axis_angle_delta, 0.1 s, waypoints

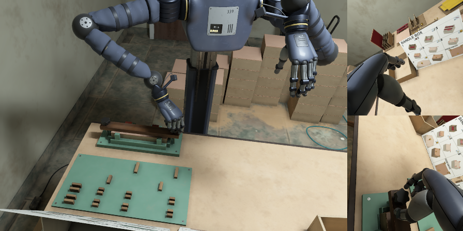R 357 -221 104, 0 0 -100, 77 64 0, 32, tips 15 14 124, 15 79 125, 6 44 74, -10 40 66, -22 39 59. L 576 62 463, 0 0 -100, -100 0 0, 96, tips 15 12 123, 21 -106 124, 4 -106 125, -13 -107 122, -28 -104 102. Base. Camera 1207 -367 902, -75 13 -65, 14 99 3

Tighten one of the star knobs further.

right position: 0.0 0.0 0.0; gripper: 2.5; thumb: 0.0 0.5 0.0; index: 0.0 -0.5 0.0; middle: 0.0 0.0 0.0; ring: 0.0 0.0 0.0; little: 0.0 0.0 0.0
left position: 0.0 0.0 0.1
base: 0.0 0.0 0.0
